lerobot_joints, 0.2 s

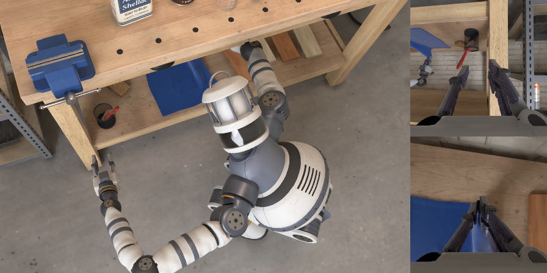R joints 110 59 119 66 55 75 46, 622 -537 98, 27 -32 -91, -64 -76 8, 4. L joints 157 59 49 103 4 -9 -93, 635 164 212, 58 -69 -43, 77 64 -1, 40. Torso joints 6. Camera 210 491 1664, 7 -37 -93, -92 -39 8
{"right_j1.pos": 110.3, "right_j2.pos": 58.6, "right_j3.pos": 118.9, "right_j4.pos": 66.0, "right_j5.pos": 54.9, "right_j6.pos": 75.0, "right_j7.pos": 46.0, "right_grip.pos": 3, "left_j1.pos": 156.9, "left_j2.pos": 58.6, "left_j3.pos": 49.0, "left_j4.pos": 103.0, "left_j5.pos": 4.2, "left_j6.pos": -9.3, "left_j7.pos": -93.5, "left_grip.pos": 33, "t1.pos": 5.7}

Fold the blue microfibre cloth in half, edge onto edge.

{"right_j1.pos": 113.4, "right_j2.pos": 55.5, "right_j3.pos": 117.8, "right_j4.pos": 67.3, "right_j5.pos": 51.7, "right_j6.pos": 78.1, "right_j7.pos": 49.4, "right_grip.pos": 2, "left_j1.pos": 156.9, "left_j2.pos": 58.6, "left_j3.pos": 49.0, "left_j4.pos": 103.0, "left_j5.pos": 4.2, "left_j6.pos": -9.3, "left_j7.pos": -93.5, "left_grip.pos": 33, "t1.pos": 5.7}
